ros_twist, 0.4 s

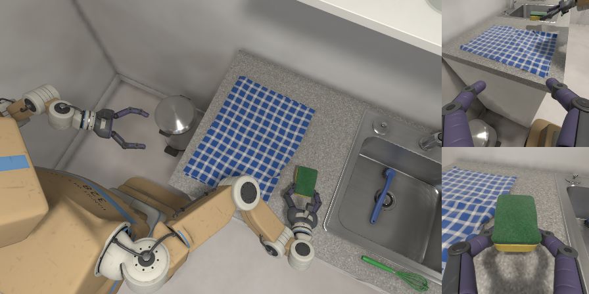R 401 -583 979, 87 15 -48, 18 -98 0, 42, tips 0 -30 146, 0 29 147. L 335 -27 1055, 37 -80 -47, -91 -42 0, 92, tips 0 55 146, 0 -54 147. Camera 141 -389 1956, 27 12 -96, 43 -90 1

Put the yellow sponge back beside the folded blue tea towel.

right_twist: {linear: {x: -0.082, y: -0.013, z: -0.093}, angular: {x: 0.01, y: 0.01, z: 0.01}}
right_gripper: {position: 0.024}
right_thumb: {thumb_x: 0.000, thumb_y: 0.012, thumb_z: -0.003}
right_index: {index_x: 0.000, index_y: -0.018, index_z: -0.005}
left_twist: {linear: {x: 0.000, y: 0.000, z: 0.000}, angular: {x: 0.00, y: 0.00, z: 0.00}}
left_gripper: {position: 0.092}
left_thumb: {thumb_x: 0.000, thumb_y: 0.000, thumb_z: 0.000}
left_index: {index_x: 0.000, index_y: 0.000, index_z: 0.000}
